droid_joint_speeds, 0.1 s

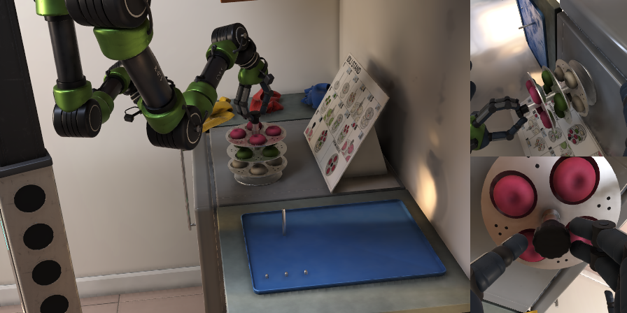R joints -40 23 92 -18 -79 -155, 540 122 1046, 0 0 -100, -98 -22 0, 37, tips 0 -28 146, 12 27 147, -12 26 147. L joints 52 -9 107 34 -106 -136, 345 299 985, 18 -92 -35, 30 39 -87, 126, tips 0 75 145, 12 -74 147, -12 -74 147. Torso joints 747. Base. Camera -230 -1378 1704, 38 82 -42, 89 -45 -7

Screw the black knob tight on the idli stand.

[0.00, 0.00, 0.00, 0.00, 0.00, 0.00, 0.75, 0.000, 0.051, 0.000, 0.000, -0.061, 0.001, 0.000, -0.052, 0.000, 0.00, 0.00, 0.00, 0.00, 0.00, 0.00, 0.00, 0.000, 0.000, 0.000, 0.000, 0.000, 0.000, 0.000, 0.000, 0.000, 0.000, 0.000, 0.000, 0.00]
